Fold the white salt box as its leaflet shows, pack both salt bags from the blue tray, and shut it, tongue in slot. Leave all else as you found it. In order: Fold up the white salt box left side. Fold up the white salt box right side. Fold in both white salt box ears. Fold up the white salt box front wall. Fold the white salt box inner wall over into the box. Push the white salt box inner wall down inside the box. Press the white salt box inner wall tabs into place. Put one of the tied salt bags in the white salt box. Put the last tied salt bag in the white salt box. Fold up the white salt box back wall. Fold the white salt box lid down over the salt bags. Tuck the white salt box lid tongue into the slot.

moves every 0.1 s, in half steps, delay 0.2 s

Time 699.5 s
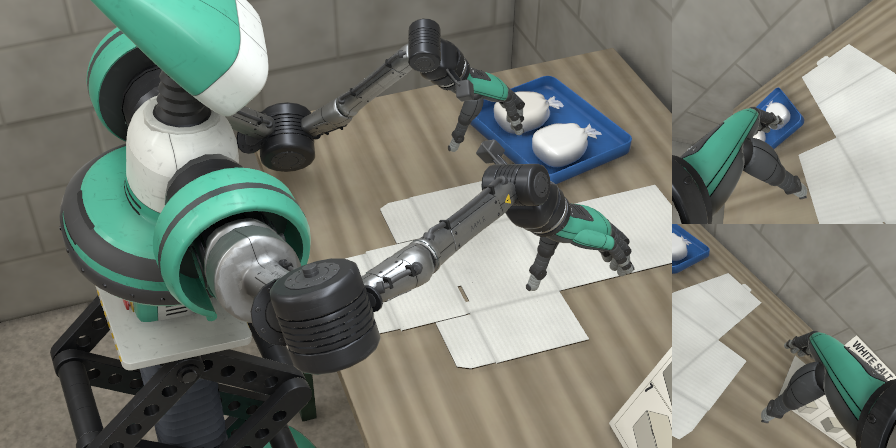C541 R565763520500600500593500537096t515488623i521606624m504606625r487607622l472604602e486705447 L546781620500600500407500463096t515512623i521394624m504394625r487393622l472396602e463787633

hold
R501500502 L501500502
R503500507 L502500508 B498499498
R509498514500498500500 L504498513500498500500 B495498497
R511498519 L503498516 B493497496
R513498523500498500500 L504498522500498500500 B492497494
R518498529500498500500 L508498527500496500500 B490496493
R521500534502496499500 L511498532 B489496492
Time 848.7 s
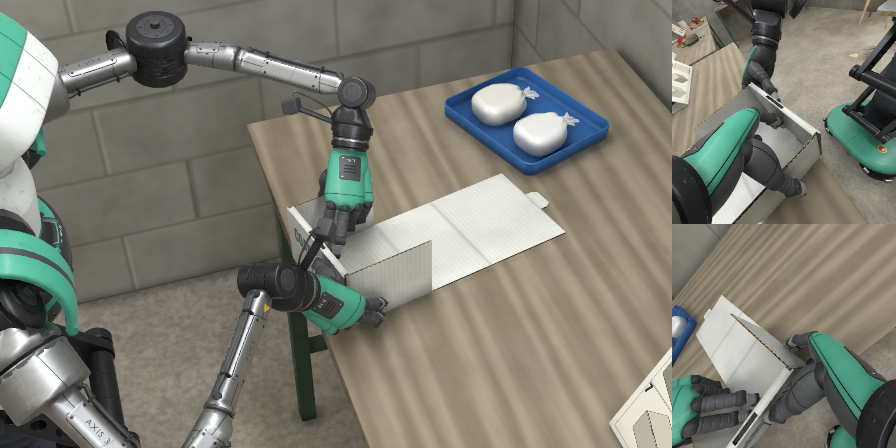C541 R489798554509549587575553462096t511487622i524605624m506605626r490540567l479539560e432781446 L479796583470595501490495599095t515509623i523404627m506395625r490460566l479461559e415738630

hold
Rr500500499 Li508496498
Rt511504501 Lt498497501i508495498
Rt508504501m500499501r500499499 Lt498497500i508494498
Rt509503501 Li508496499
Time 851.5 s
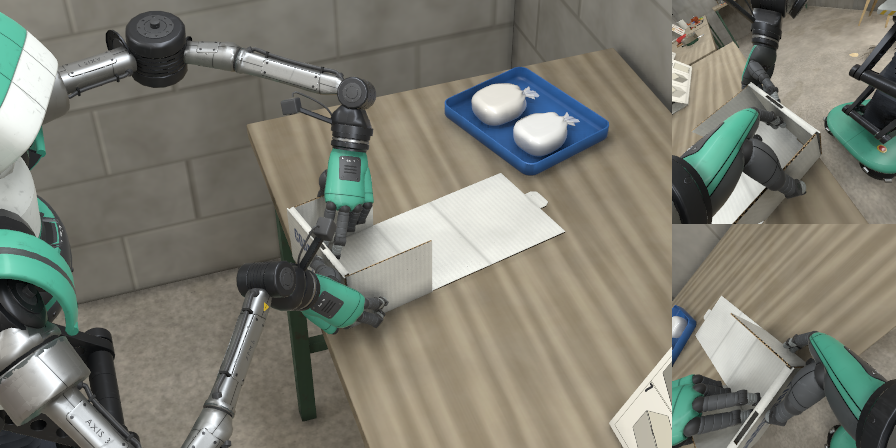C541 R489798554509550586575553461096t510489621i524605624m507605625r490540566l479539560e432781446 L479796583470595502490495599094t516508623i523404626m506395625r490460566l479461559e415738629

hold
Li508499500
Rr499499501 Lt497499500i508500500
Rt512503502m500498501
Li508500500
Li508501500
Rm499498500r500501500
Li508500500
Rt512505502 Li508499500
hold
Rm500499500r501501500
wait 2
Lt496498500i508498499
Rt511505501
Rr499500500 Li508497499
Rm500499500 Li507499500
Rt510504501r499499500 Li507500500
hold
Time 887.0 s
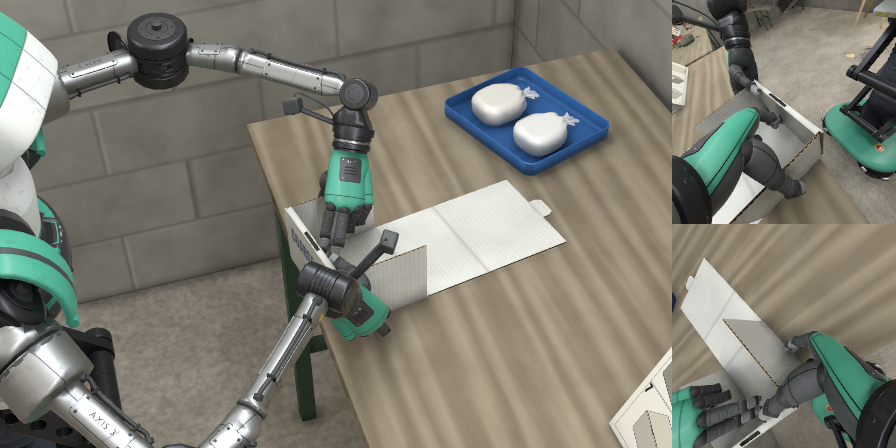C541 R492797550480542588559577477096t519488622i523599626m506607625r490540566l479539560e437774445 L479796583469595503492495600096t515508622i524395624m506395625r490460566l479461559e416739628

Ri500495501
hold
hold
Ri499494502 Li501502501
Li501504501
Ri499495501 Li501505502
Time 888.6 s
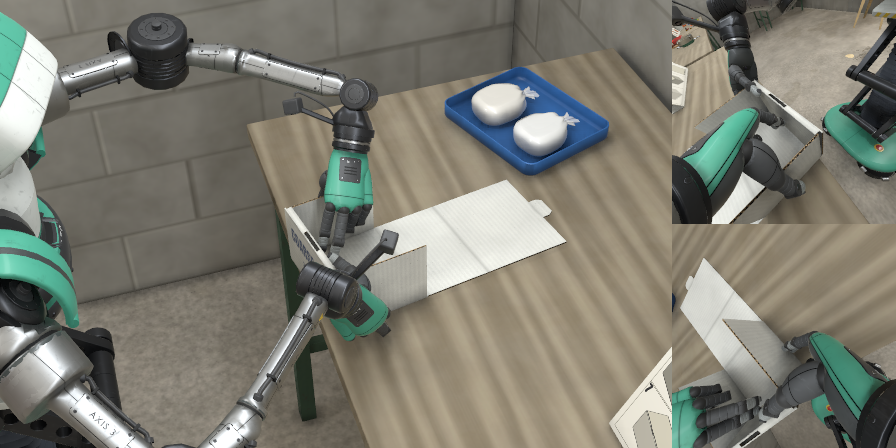C541 R492797550480542588559577476096t519487622i523599626m506607625r490540566l479539560e437774445 L479796582469595503492495600096t515508623i523398626m506395625r490460566l479461559e416739628

Ri500497500 Li500498499
Li500497499
Ri499495501 Li500498499
Ri499494502
Ri499493502
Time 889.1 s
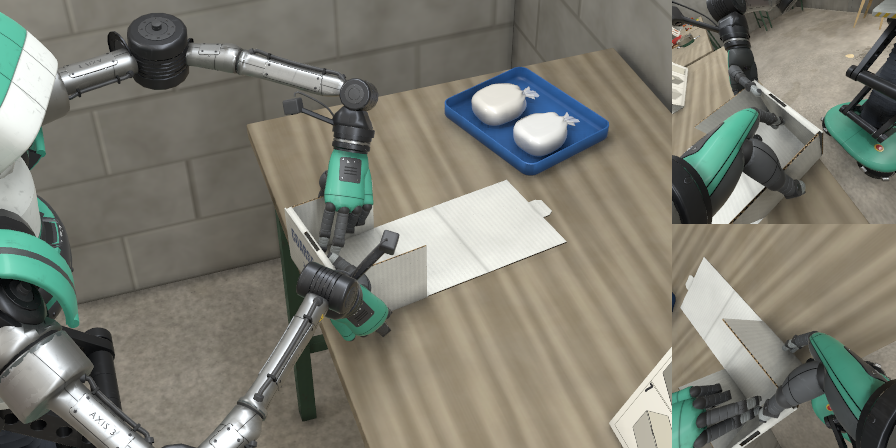C541 R491797550480542588559577477096t519487622i523599626m506607625r490540566l479539560e437774445 L479796582469595503492495600096t515508623i523396625m506395625r490460566l479461559e416739628

Ri500495501
Li501499500
hold
hold
Ri500495501
Ri500494501
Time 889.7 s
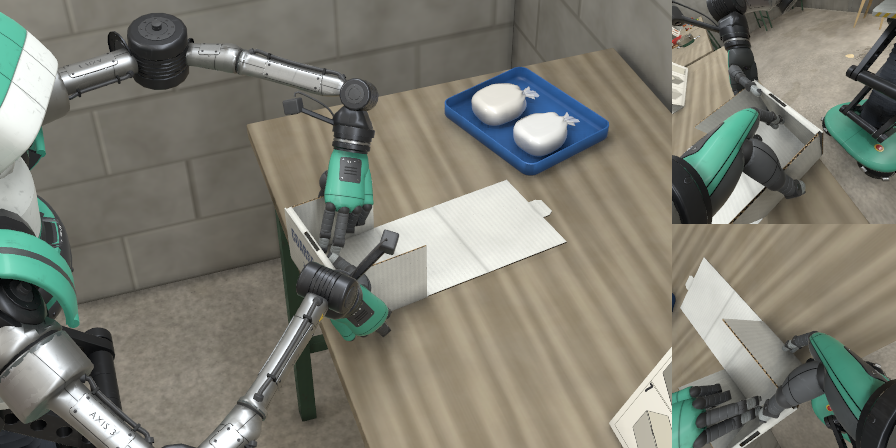C541 R492798550480542588559577476096t519487622i523599626m506607625r490540566l479539560e437774445 L479796583469595503492495600096t515508623i523395625m506395625r490460566l479461559e416739628

hold
Ri500493502
Ri500492502
Ri500493501
hold
Ri499494501
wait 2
Ri500492502
Ri500493502
Li501498499
hold
Ri500494501
Ri500495501
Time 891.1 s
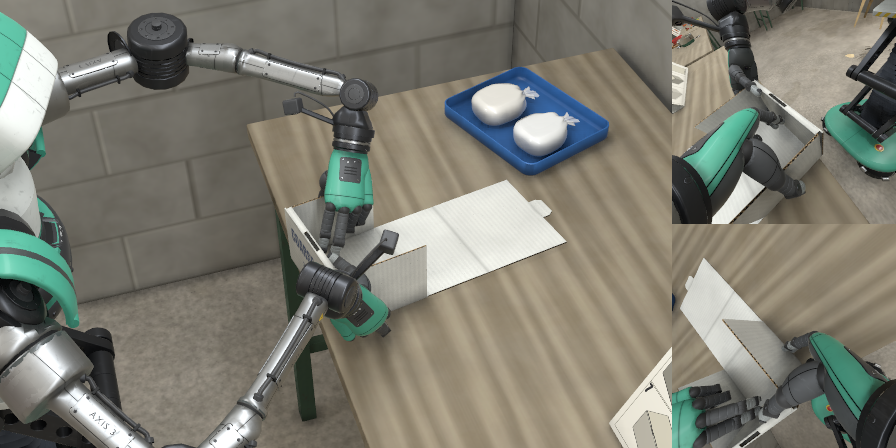C541 R492798550480543588559577476096t519487622i523598627m506607625r490540566l479539560e437774445 L479796582469595503492495600096t515508622i524395624m506395625r490460566l479461559e416739628

Ri500496500
Ri500497500 Li501500500
Li501501500
Ri500495501 Li501502500
Ri500496501 Li501503501
Ri500495501 Li500505502
Li500505502
Ri500494501 Li500502501
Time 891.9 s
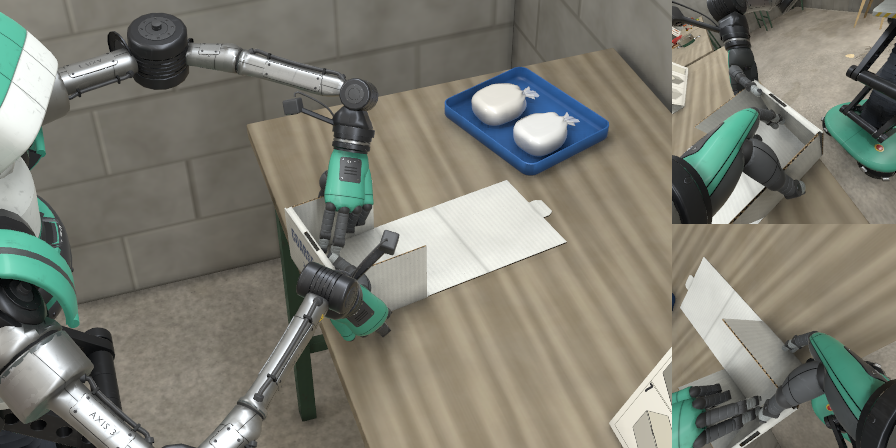C541 R491798550480542588559577477096t519487622i523599626m506607625r490540566l479539560e437774445 L479796582469595502492495600096t515508622i524397624m506395625r490460566l479461559e416739628

Ri499494502 Li500496499
Ri499493502 Li500495499
Li500496499
Ri500493501 Li500497499
hold
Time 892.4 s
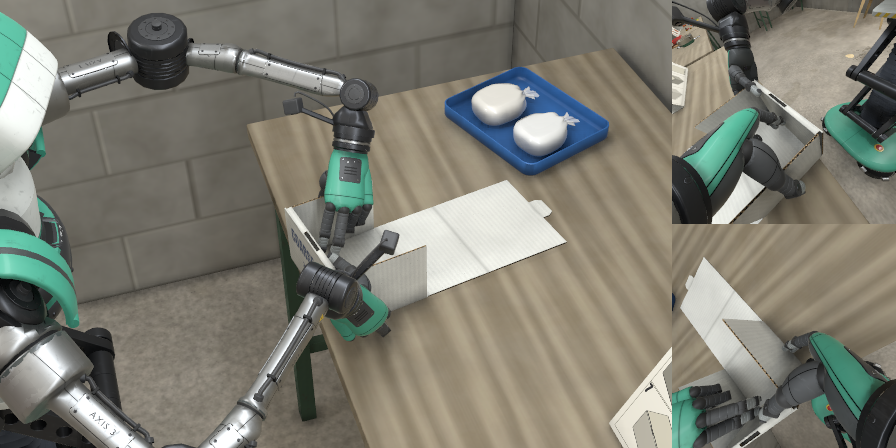C541 R492798550480542588559577476096t519487622i523599626m506607625r490540566l479539560e437774445 L479796583469595503492495600096t515508623i524397625m506395625r490460566l479461559e416739628

Ri500494501
Li500498499
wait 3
Li501499500
hold
hold
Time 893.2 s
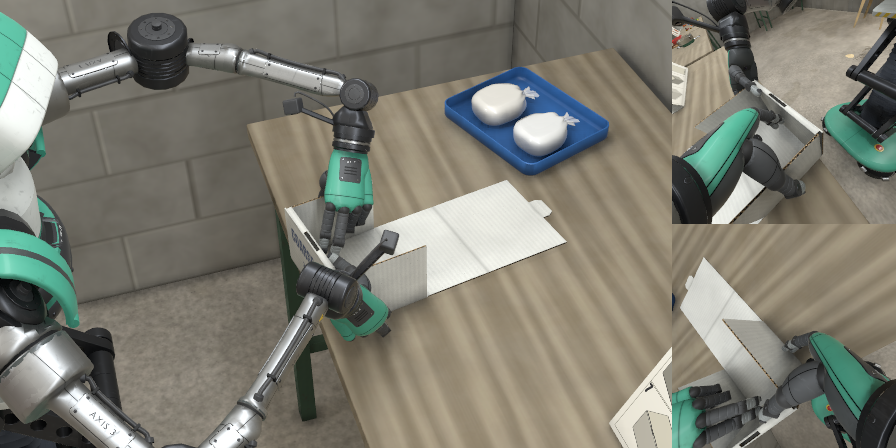C541 R492798550480542588559577476096t519487622i523598626m506607625r490540566l479539560e437774445 L479796583469595503492495600096t515508623i523394624m506395625r490460566l479461559e416739628

hold
hold
Ri500493501
Li501500500
hold
hold
Ri500493502
hold
hold
hold
Ri500494501
hold
Ri500495501
hold
Ri500495501
Ri500495501 Li502500500
hold
Ri500496501
Li501501500
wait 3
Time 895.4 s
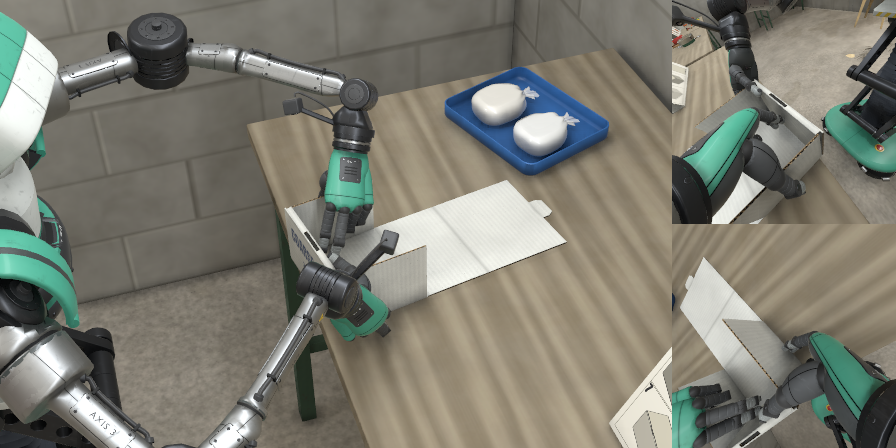C541 R491798550480542588559577476096t519487622i523599626m506607625r490540566l479539560e437774445 L479796582469595502492495600096t515508622i524395624m506395625r490460566l479461559e416739628

Li501502500
Ri500496501 Li501503501
Li500503501
Ri500497500 Li500504501
Li500502501
Li500497500
Li499495499
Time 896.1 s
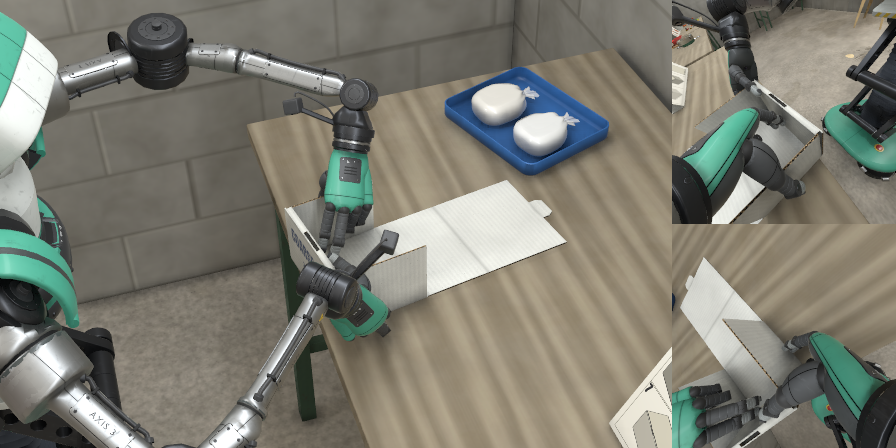C541 R491798550480542588559577476096t519487622i523599626m506607625r490540566l479539560e437774445 L479796582469595502492495600095t515508622i524400626m506395625r490460566l479461559e416739628

Ri500496501
Ri499495501 Li500497499
Ri499494502 Li500499500
hold
Ri500492502
Ri500493501
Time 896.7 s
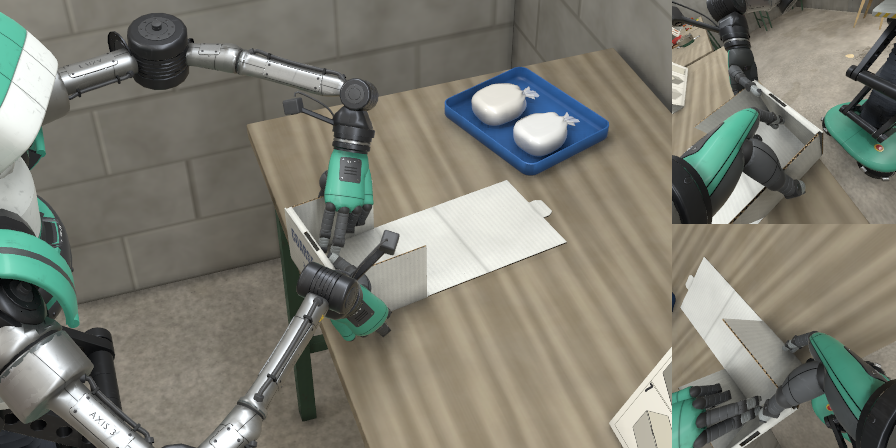C541 R492798550480542588559577477096t519487622i523599626m506607625r490540566l479539560e437774445 L479796582469595503492495600096t515508623i523395625m506395625r490460566l479461559e416739628

Li501499500
Ri500494501
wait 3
Ri500493501
Ri500493502
Ri500492502
R498502501i500493501
R500500500i500493501
R503492496i500494501
R505478493t495505501i500492502m500498500
R506464490501496497500 Li500499500
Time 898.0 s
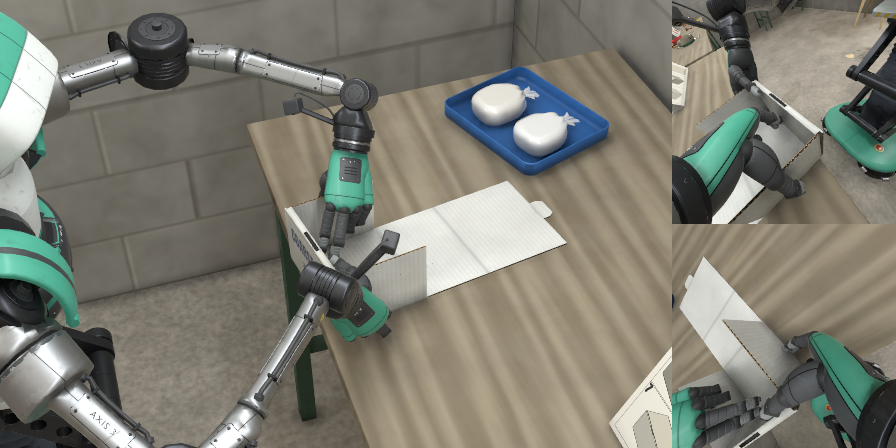C541 R492798550480543588559577476096t517491623i523597626m506607625r490540566l479539560e437774445 L479796582469595502492495600096t515508622i524396625m506395625r490460566l479461559e416739628

R505458487498494496500t500504502i500497500m500496500
R503454488493486490500t502502501i501504498m500494500
R500450487486476480500t502504501i501505498m500492501
R499450485477464471500t501503500i501502499 Lt500499500
R497450484472454465500t500506500i500495499m500493500e524458504
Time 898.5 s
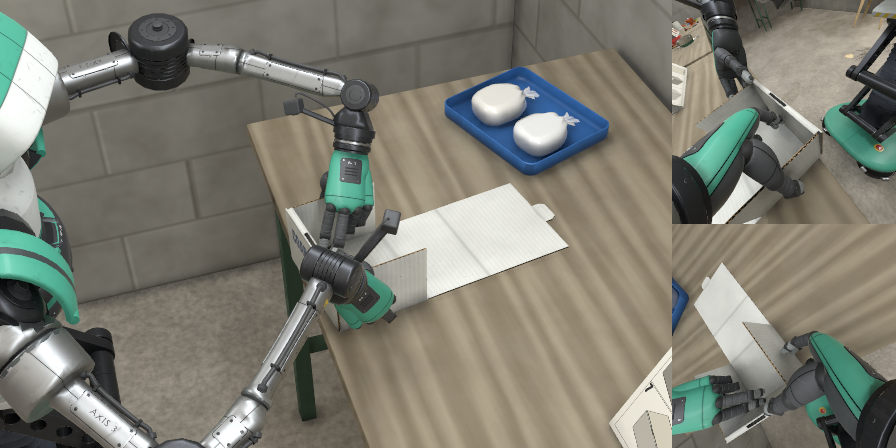C541 R493787547475547585565573479086t514496625i523594626m506601625r490540566l479539560e439770444 L479796582469595503493495600096t513507622i524395625m506395625r490460566l479461559e417739628

R496448487470450461500t500503500i500497500m500491500
R493450490470450461500t500506500i500496500m500494500 Lt501500500
R487464502470448461500t500508500i500496500m500495500
R484480512469448459500t500510500i500493500m500493500
R478492524469450459500t500509500i500490500m500495500
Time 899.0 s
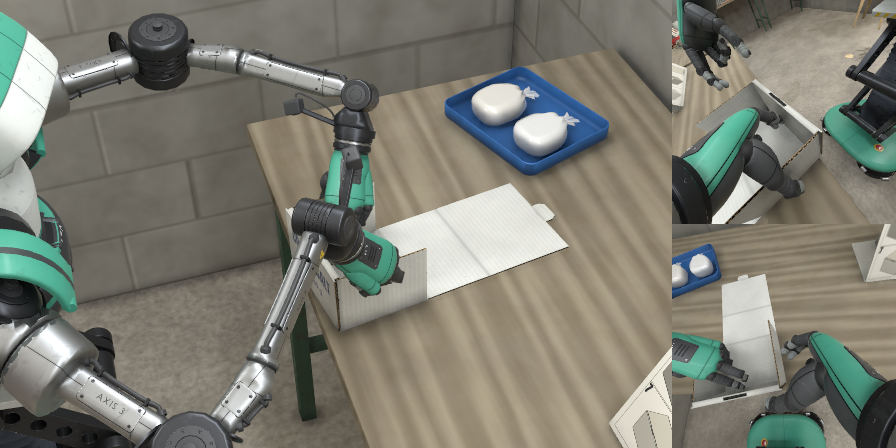C541 R491775542466577555591541499071t515504625i524590626m506589626r490540566l479539560e445760446 L479796582469595503493495600096t514507622i524395624m506395625r490460566l479461559e417739628

R475498532469450459500t500504500i500489500m500493500
R475502536472448460500t500502500i500496500m500495500 Lt501500501
R475506536473450462500t500502500i500495500m500495500
R475512536475458466500t500503500m500495500
R477514535480466472500t500504500
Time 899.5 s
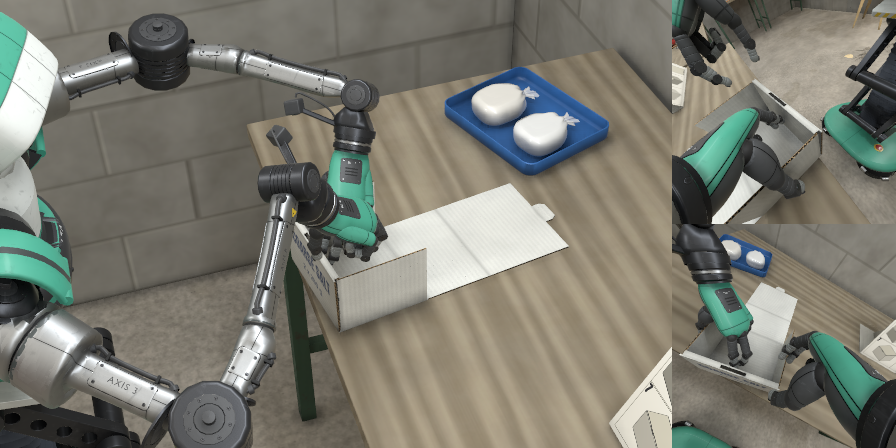C541 R486774548483597516592510538051t515513625i524578626m506580626r490540566l479539560e450756453 L479796582469595503493495600096t515507623i524395624m506395625r490460566l479461559e417739628

R481514529487478482500t500500499m500499500
R485512520494488492500t501506499i500497499m500496499r500500499l500500499
R493508508498496496500t500502500i500500499m500499500r501500500l500499500
R496502502i500501500r501500500l500499500 Lt500500499
Rr500500501l500500501
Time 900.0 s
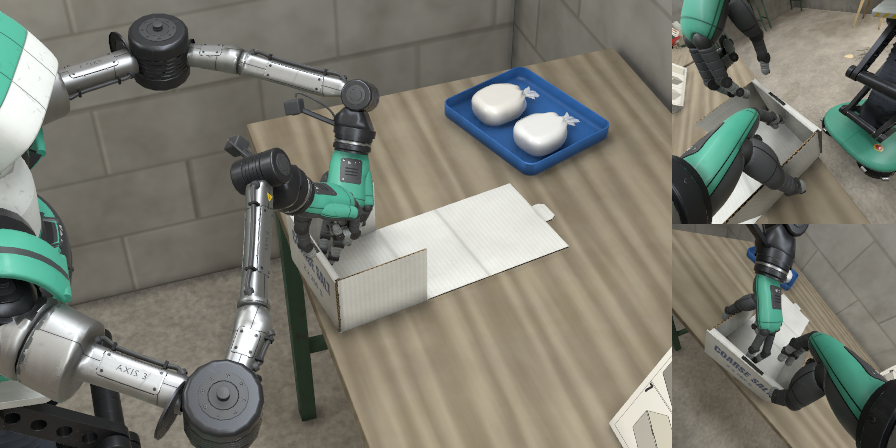C541 R481778555500600500582501557040t515518624i524573625m506574625r490540566l479539559e453755460 L479796582469595503493495600096t515507623i524395624m506395625r490460566l479461559e417739628

Rr499500500l500501500
Lt500504501
hold
Lt500503500
hold
R500504500t500503500i500496500m500497500 Lt499501500
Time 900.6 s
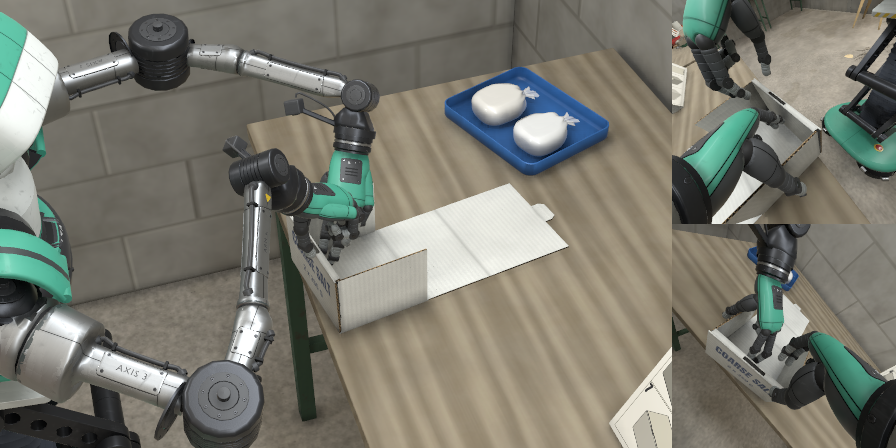C541 R481778555500600500582500557042t515518625i524575625m506575626r490540566l478539560e453756460 L479796582469595503493495600096t516511623i524395624m506395625r490460566l479461559e417739628

R499514498t500506499i500497500m500497499e499500494
R498528496500502500500t500501500i500499500m500499500e496504491
R500542496t500504500i500495500m500495500 Lt500499500
R500546496500502500500
R499542494t500504500i500495500m500495500 Lt500499501
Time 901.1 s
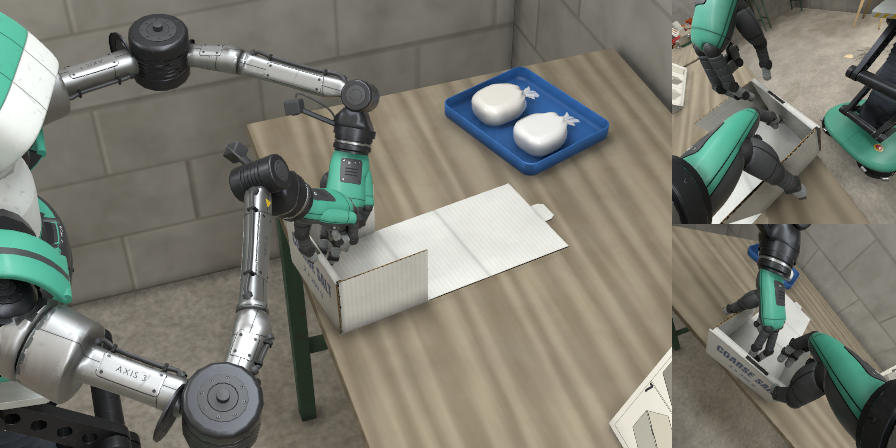C541 R481782555500600500582500557035t515522624i524573625m506572625r490540566l478539560e452756459 L479796582469595503493495600096t515513623i524395624m506395625r490460566l479461559e417739628

R500530496500502500500t500507500i500495500m500495500
R499522498i500495500m500495500 Lt500499500
R497516499t500506500i500494500m500495500
R497514499t500498500i500494500m500495500 Lt500501500
R497512499t500497500i500494500m500495500
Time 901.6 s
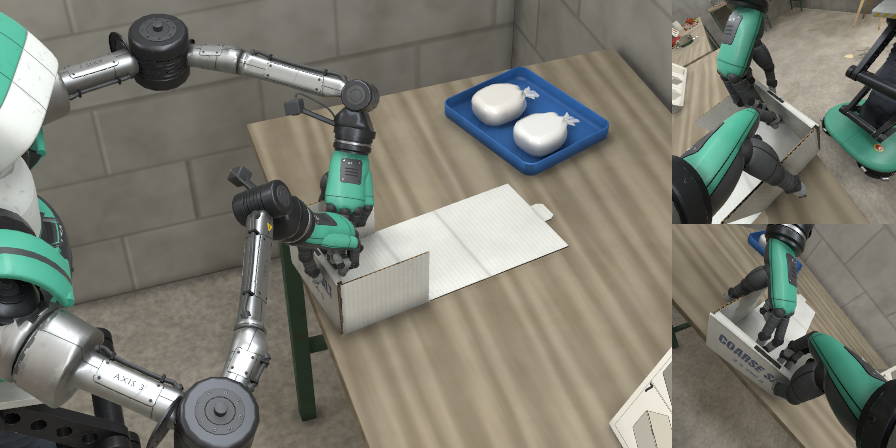C541 R481791554500600500583500555020t515529624i524564626m506564625r490540566l478539560e450760457 L479796582469595503493495600096t515511623i524395624m506395625r490460566l479461559e417739628

R498510501t500505499i500497499m500498499
R498510501t501519495i499493497m500494497r500500499l501500498
R498514501t503532487i497488494m499488493r500501498
R500520500t505539480i497484492m499484491r500501497l501500497
R500524500t505537482i497486494m500490495r500501498
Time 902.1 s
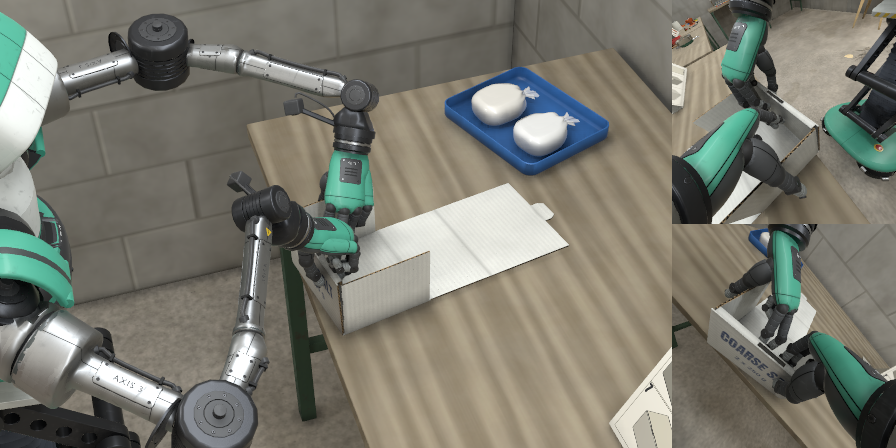C541 R481793554500600500583500555010t515531624i524556624m506558624r490540563l479539559e450761456 L479796582469595503493495600096t515512623i524395624m506395625r490460566l479461559e417739628

R500530500t505536482r500501498l501500498
R500536500t504534483i498487494r500501498l500500498
R500538500t504531485i499488495m499492496r500501498l500500498
Rt503529488i499489496m498493497r500500498l500500498
R498532501t503527489i498490496m499494498l500501498
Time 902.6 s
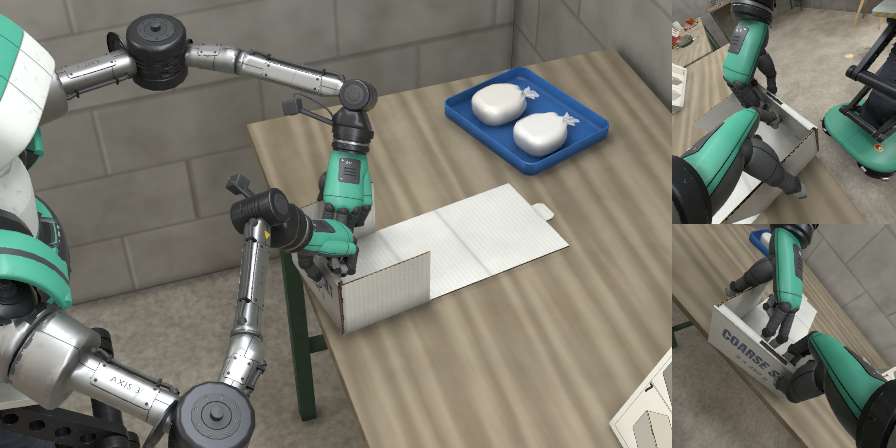C541 R481794554501600500583499556004t515534623i522555624m507553622r490544559l479540555e450762456 L479796582469595503493495600096t515512623i524395625m506395625r490460566l479461559e417739628

R498522501l500501498
R498512501t503526489i499490496r500499499
R498506501t503525490m499494497l500501498
R498500501i498490496m499494497
Rr500500499l500501499
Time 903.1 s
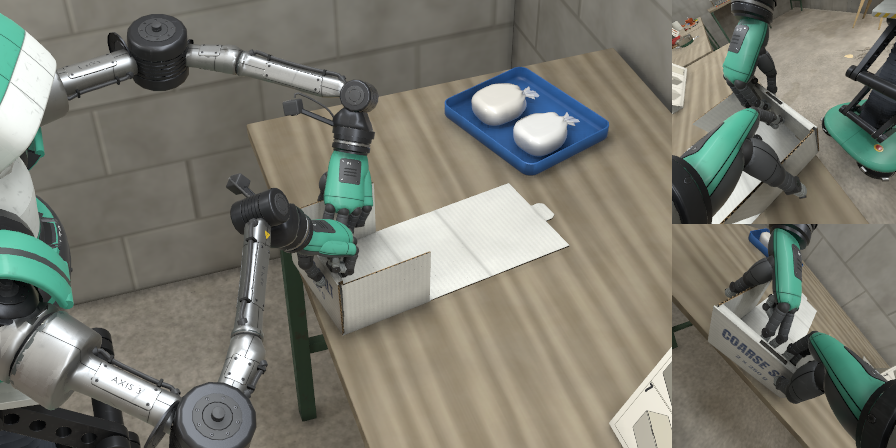C541 R481794554500600500583500555005t515535623i523556624m506554622r490544557l478541552e450762456 L479796582469595503493495600096t515512623i524395625m506395625r490460566l479461559e417739628

Rt502524490
Rt502523491
hold
Rt501515495i499493498m500496498
R498500501t500504499i500498500m500499500
Rt500499500i500501500m500501500
R501500502t500499500m500501500
Rt500499500i500502500m500502500
Ri500501500
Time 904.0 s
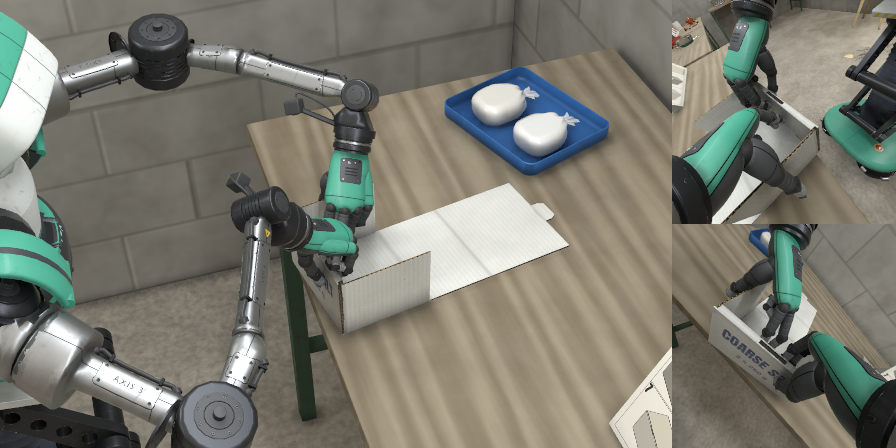C541 R481793554500600500583500555008t515534624i523557625m506555623r490543556l478542551e450761456 L479796582469595503493495600096t515512623i524395625m506395625r490460566l479461559e417739628

Rt500498499i500504500m500503500
R498498501t500492500i500508500m500509501r500498504l501498504
R498492501t500495500i500505500m500506501
R500478500t500495501i501506501m500508502r500497504l500499502 L501500502
R502460499t500499501i501502501m500503502r500499505l501499504e510478502 L504500503
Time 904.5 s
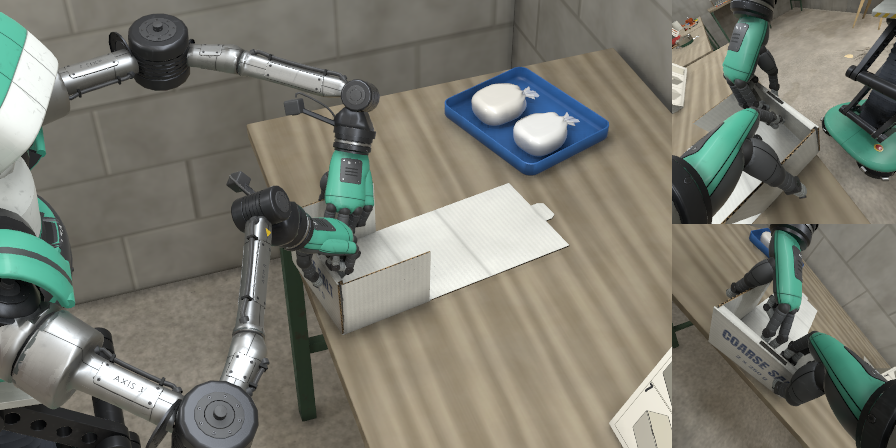C541 R481793554500600500583500555021t515528624i523564625m506563623r490542558l478540553e450761457 L479796582469595503493495600096t515512623i524395625m506395625r490460566l479461559e417739628

R506436499503500501500m500502501 L504500503
R518430491507500505500t500504500i500497500m500497500r500500505l501500505 L503498501
R541450474517498512500t500507499i500496499m500498499r500500502l500500502 L503498501
R565476455526498517500t500501500i500498500m500499500r500500502l500500502
R581492446530498521500t500504500i500495500m500496500
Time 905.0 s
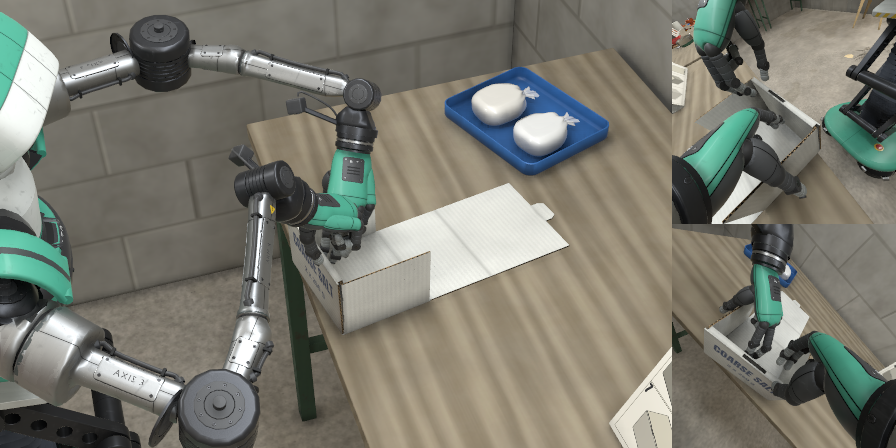C541 R484780553497600504583500556023t515527624i524566626m506565625r490540565l479539559e452756457 L480796583469595503493495600096t515512623i524395625m506395625r490460566l479461559e417739627

R581504446529498519500 L501500497
R561528455522500514500t500504500i500494500m500495500 L503500496
R536546469513500509500t500504500i500495500m500496500 L503498496
R515550486506500504500t500504500m500496500 L503498496
R500542500t500504500m500496500
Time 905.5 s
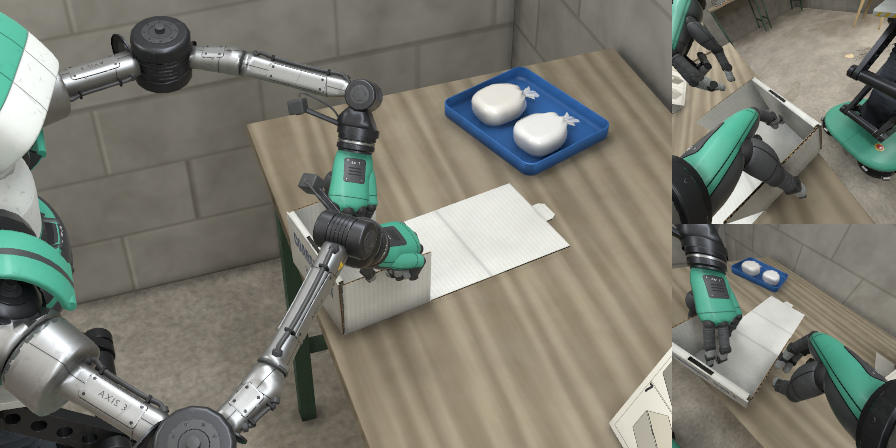C541 R501782541481595526582501557011t515533624i524559626m506560625r490540566l479539560e446758446 L481796582469595503493495600096t515512623i524395625m506395625r490460566l479461559e417739627

R494528510t500506498i499496499m500497499r500500499l500500499 L500500496
R493512514t499500500i500499500m501500500r500500499 L500500496
R493504517t500502500i500499500m500499500 L500500496
R493500517t501507498i499497499m500496499r500500498l500501498 L501500497
R494500516t500500501i500502500m500500501r500500499l501500500 L501500497
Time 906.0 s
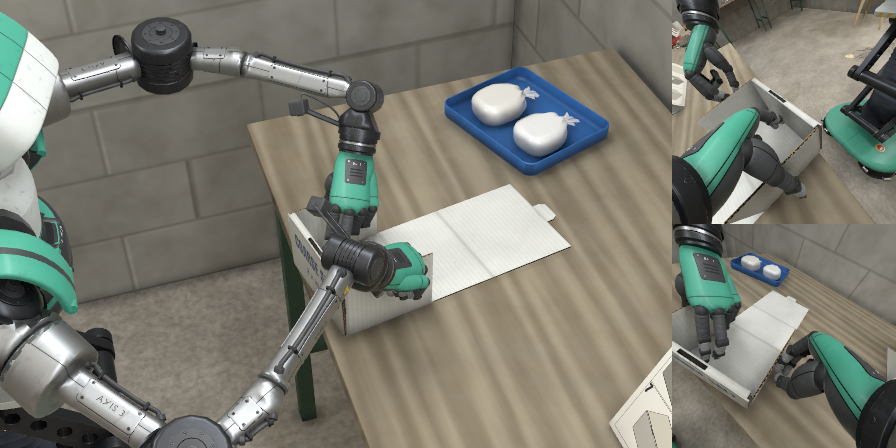C541 R502790542480594528582500557002t515538624i523554625m507556625r490540565l478539559e444762445 L481796581469595503493495600096t515512623i524395625m506395625r490460566l479461559e418739626

R495500513i501504501m500501501r500500501 L502498495
R495498509t500497501i502506502 Lt499497501
Rt500499500i502507502l500500501
Ri503508503 Lt498494502
Ri503509503 L500500496t498493502
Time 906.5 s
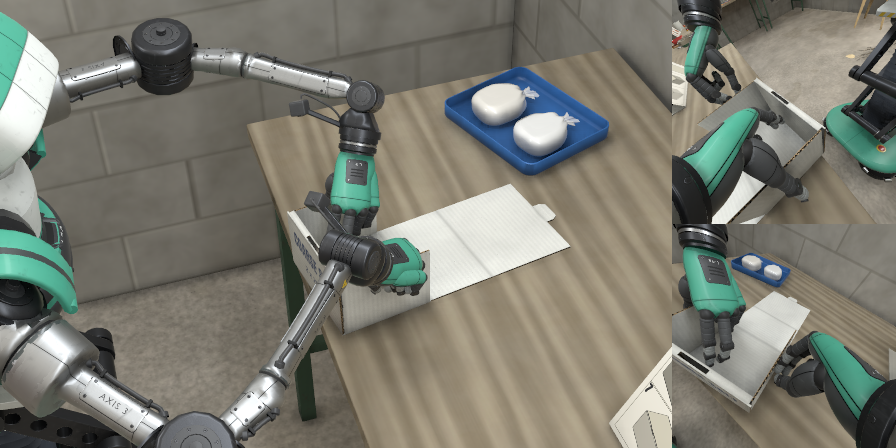C541 R501790544481594528582500557000t515538625i522551624m506556625r490540566l479539559e445762447 L481796581469595502492495600096t516516622i524395625m506395625r490460566l479461559e418739625

Ri503509503 Lt498492503
Ri503510503 Lt498492502
Ri503510503 Lt498491502
R497496504i503511503 L499500494t497489503
R499494498t500504500i502503502m500496500 L497500495t497488504
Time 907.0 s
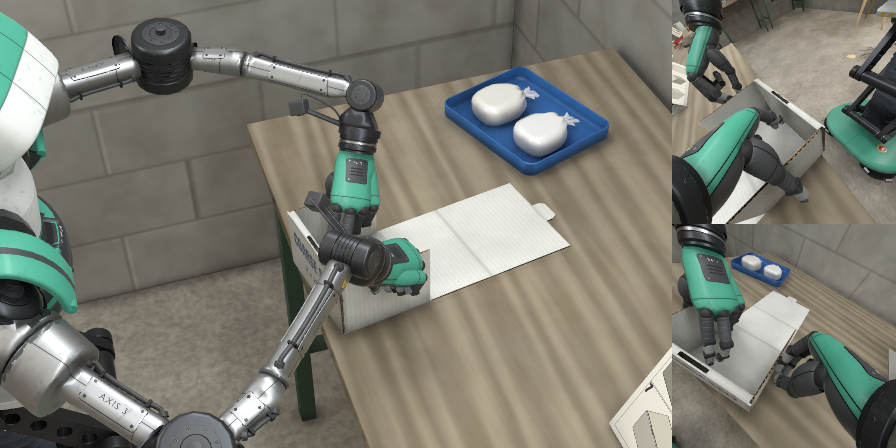C541 R501790544481594527582501557001t515538624i523552624m506556625r490540566l479539560e445762447 L481796582470595502492495600096t516516621i524395625m506395625r490460566l479461559e418739626

R503490492t500505500i501499501m500495500e500490491 L497502495t497488504
R504480489t500505500i500497501 L496502497
R500458491499502498500t501508497i499497499m500496498l500500499 Lt498495501
R487446502494504496500t502522491i497490495m499489494r500500497l500500498 Lt499499500
R463456520485508492500t504531484i496485492m498485491l501500497 L498500501t500502500
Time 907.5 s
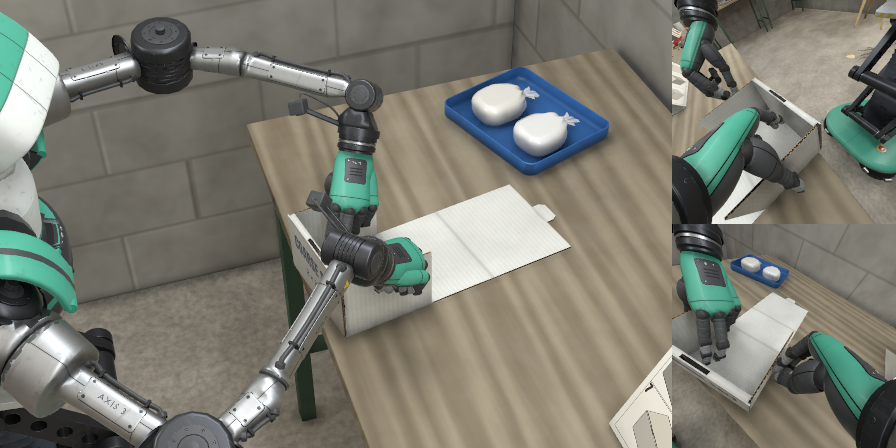C541 R502787542481594528582500557000t515542625i524552626m506552626r490540566l479539560e445761445 L481796581469595502492495600095t514505625i524395625m506395625r490460566l479461559e418739626

R439476538476512487500t506539476i495480490m497480488r500500497 Lt500504499
R422492546470516483500m497481488r500500497l501501497 Lt501506499
R422500546469516482500i496479489r500500497 Lt502505499
R437504535475512485500t504531482i495483491m498485490r500500497l500500498
R456504523482508491500t504527485i495484493m499487492r500501497l500500498
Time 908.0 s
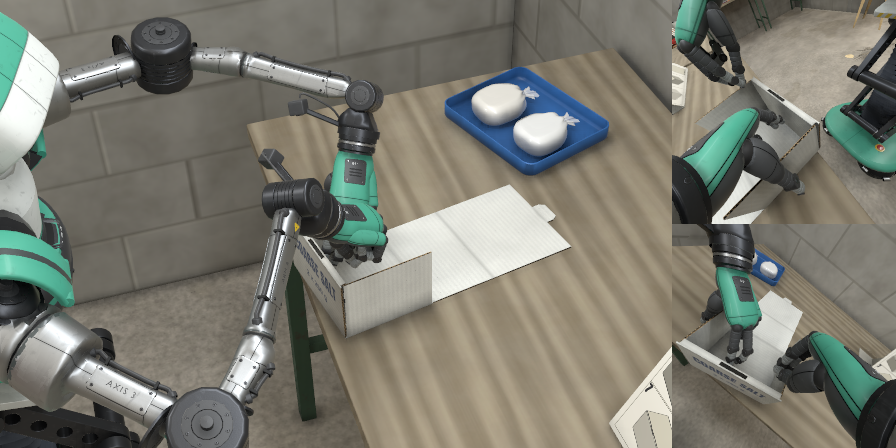C541 R488779549494599511588501548000t516548623i524551625m506548624r490540561l479540555e449757451 L481796582469595503493495600096t514509624i524395625m506395625r490460566l479461559e418739626

R478502510489504496500i495486493 Lt500501500
Rt503524487i494488494m499488493l500501499
Rr499501499
Rt505524484i495485492m499492495l500501499
Rt506526482i496482490m499493495r500501499l500501499
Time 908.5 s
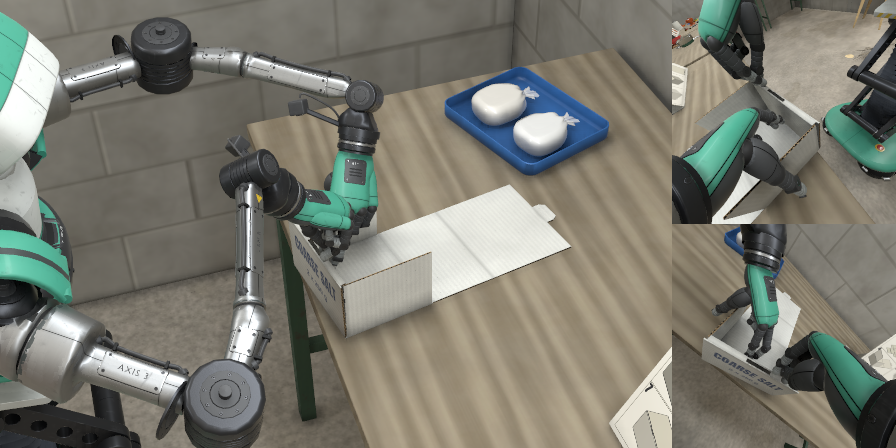C541 R481780553500600500590500543000t515556619i523548624m505540619r490541558l479540553e453756460 L481796581469595503493495600096t515511623i524395625m506395625r490460566l479461559e418739626

Ri496482491r500501499l500501499
Rt506524484i496484492m499494496r500501499 L497498499
Rt505523485i495486493 L496496500
Rt504520487i496487493m499495497
Rt504519488i496488494m499495498
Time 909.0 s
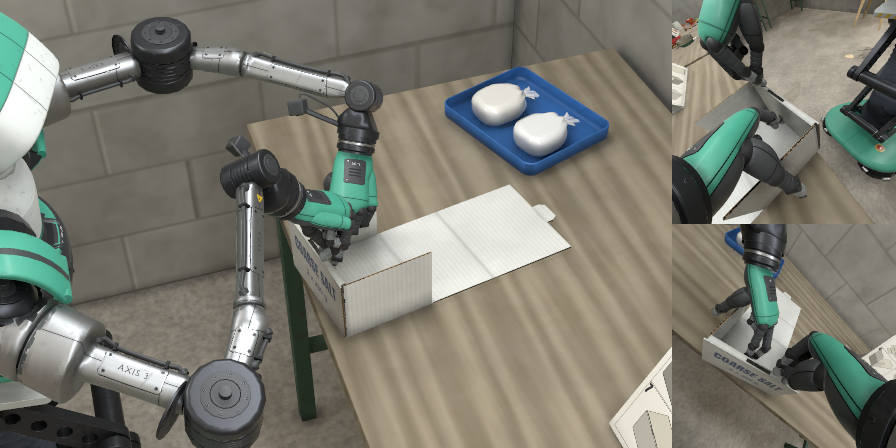C541 R481780553500600499590500543000t515556619i523547624m505540619r490542557l478542552e453756460 L480796581469595503493495600096t515511623i524395625m506395625r490460566l479461559e418739626

L500500500
Rt505522486i497485492m499495497
Rt505521487i497486493
Ri497486493
Rt504520488i496487494m499495498
Rt503517490i495490495m500496498
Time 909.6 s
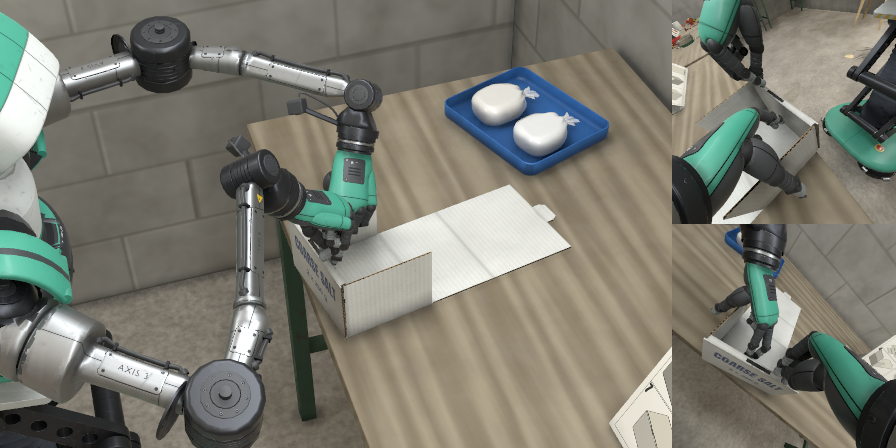C541 R481780553500600499590500543000t515556619i523547624m505540619r490542557l478542552e453756460 L480796582469595503493495600096t515511623i524395625m506395625r490460566l479461559e417739627

Rt502514492i496490495m500497499r500500501
Rt504516490i497488494m500497498l501499501
Rt506523485i497484492m499494496
Rt506523484i496485492r500500499l501500500
Rt505521486i496486492l500501499
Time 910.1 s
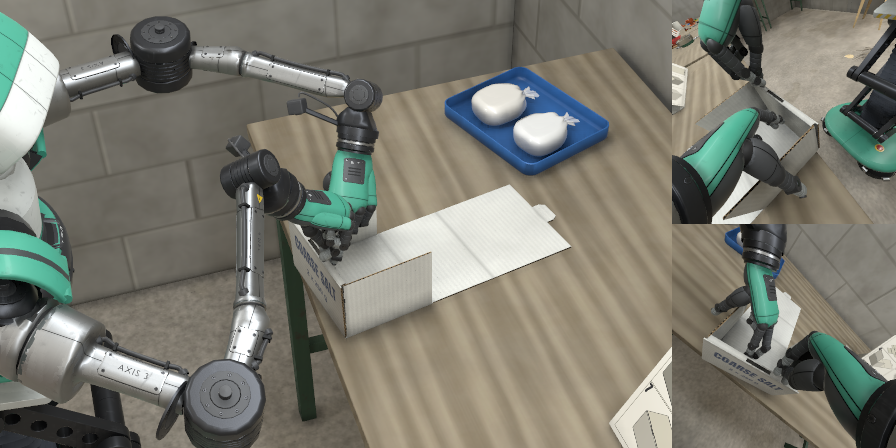C541 R481780553500600499590500543000t514557619i523547624m505540619r490542557l478541552e453756460 L480796582469595503493495600096t515511623i524395625m506395625r490460566l479461559e417739627

Rt504517489i496488494m500496498
Rt504518489
Rt504518488m499495497
Rt503516490i495491496m500496497
Rt502514491i495492496m500497498
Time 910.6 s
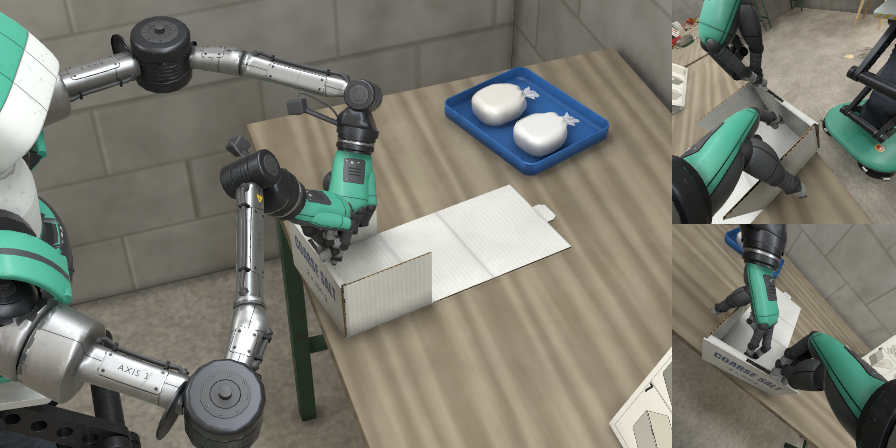C541 R481780553500600499590500543000t516559618i525545623m505540619r490542557l478542551e453756460 L480796582469595503493495600096t515511623i524395625m506395625r490460566l479461559e418739627

Rt502512493i495492496r500500501l500499501
Rt503515491i494490495m500496498
Rt503517489i495489494m500495497
Rt503516489
Rt504516489i496488494
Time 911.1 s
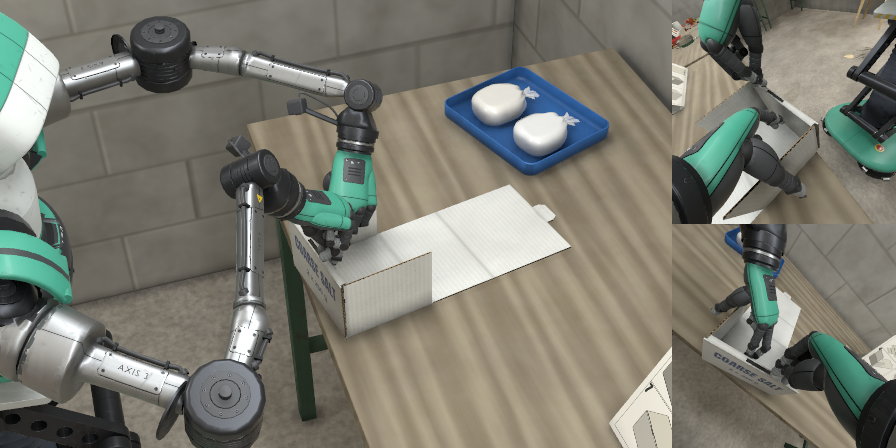C541 R481780553500600499590500543000t516559618i524546624m505540619r490542558l478541552e453756460 L480796582469595503493495600096t515511623i524395625m506395625r490460566l479461559e417739627

Rt507522484i497483491m499493495r500501499l501501499
R503502496i497484491
R507504492t506520486i496485492m499494496r500501499
R510506489t504517489i496488494m499495497
R510506489t504516489m500496497
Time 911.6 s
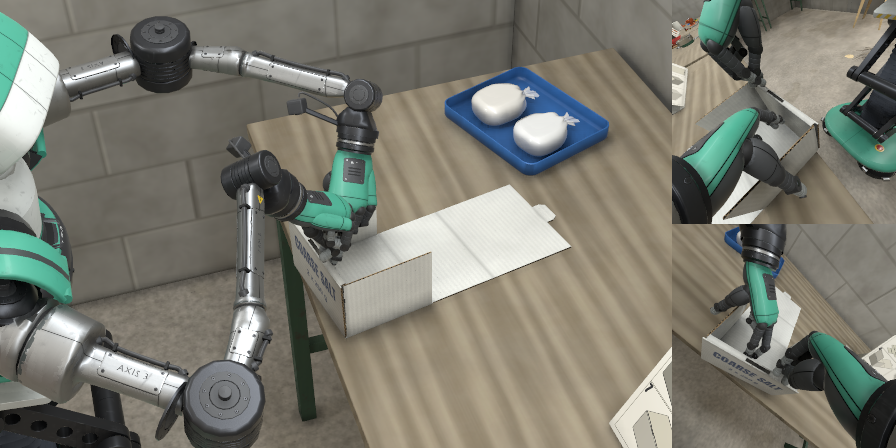C541 R481780552500600499590500543000t515560617i523545623m505539619r490543557l479542552e453756460 L480796582469595503493495600096t515511623i524395625m506395625r490460566l479461559e417739627

R509504491t503513492i496490495m500497499
R505502496t503514491i496489494m500497498r500499500
Rt504515490i495489494m500496497
Rt503514491i495491496
Rt505519487i495488494m499494496
Rt505518487r499501499
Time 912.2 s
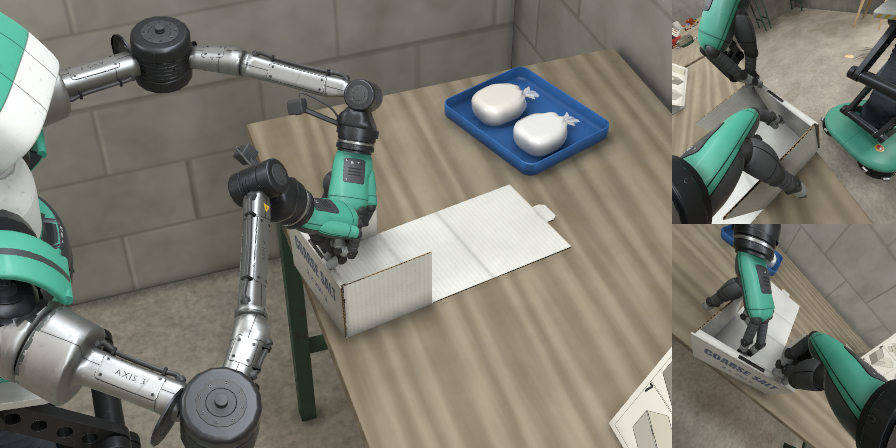C541 R483782550500600499590500543000t515561617i523546623m505539619r490542557l479542551e452756457 L480796582469595503493495600096t515511623i524395625m506395625r490460566l479461559e417739627

Rt504514490i496487493m500496497
R498498501t503510494i496489495m500498499r499500500
Rt503513492i496488494m500497498r500500501
Rt505516489i496486492m499495497
Rt505514490i497486492m500496498
Ri496487493
Rt504515489m499495497r500500499
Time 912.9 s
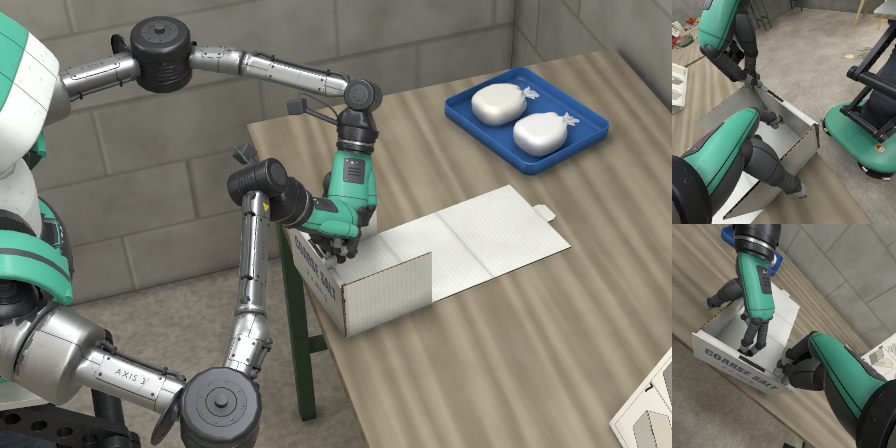C541 R483781550500600499590500543000t515562616i523545623m505539618r490543557l478542551e452756458 L480796582469595503493495600096t515511623i524395625m506395625r490460566l479461559e417739627

Rt505517487i495487493m499494495
Rt504515489i496488493m499495496
Rt503514491i496489494m500496498
Rt504516489i496487493m499495497
Rt505517488i496486493
Rt505515489i497487493m499496497
R500502500t504511492i497488494m500498498
R500508500t503511493i496489495m500498499
R497512499t505515489i496486493m499495497
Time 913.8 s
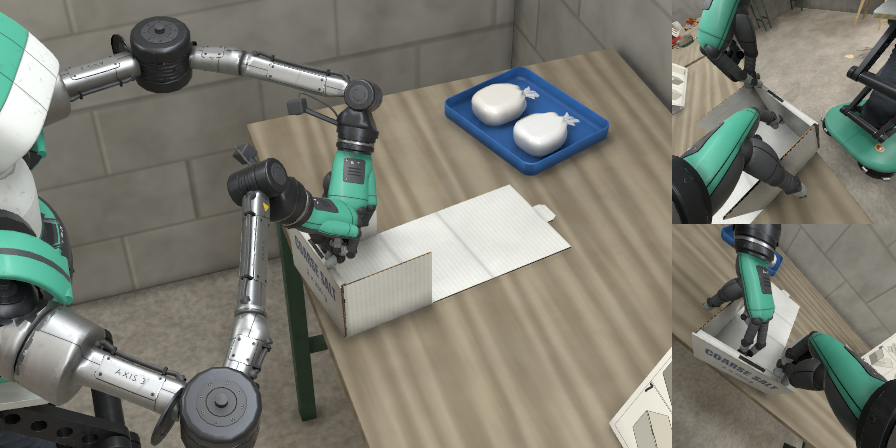C541 R483781550500600499590500543000t515563616i523546623m505538618r490543557l478542551e452756458 L480796582469595503493495600096t515511623i524395625m506395625r490460566l479461559e417739627

R497514499t505516489
R498516501t503510494i496491496m500498499
R499518498t503509495i496492496
R499522498t504509494i497491495r500500501
R502524495t506514491i498487493m499497498
